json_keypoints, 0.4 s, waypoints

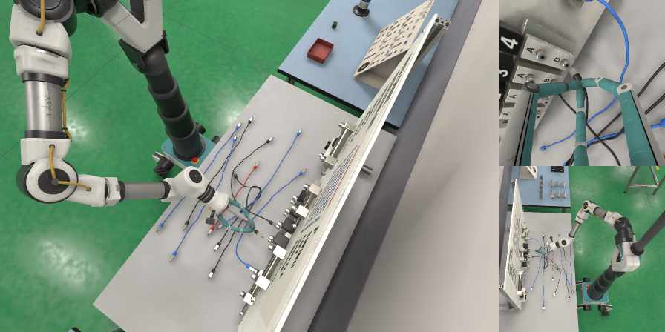R 633 -247 81, 81 8 -58, -57 -6 -82, 0, tips 0 -5 197, 6 0 200, -5 0 200. Base. Camera 709 -396 1038, -22 33 -92, 81 59 2
{"arm": {"points": [535.4, -256.7, 150.1, 638.5, -246.1, 88.9, 627.0, -247.2, 72.6], "thumb": [0.0, -5.3, 197.1], "index": [5.7, 0.3, 199.8], "middle": [-5.1, 0.2, 200.1]}, "base": [0.0, 0.0, 0.000]}

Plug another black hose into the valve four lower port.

{"arm": {"points": [544.3, -252.1, 148.8, 655.1, -240.8, 98.4, 628.4, -243.5, 60.5], "thumb": [0.0, 8.5, 191.5], "index": [-20.6, -12.1, 186.8], "middle": [21.5, -12.3, 186.6]}, "base": [0.1, -0.1, 0.000]}
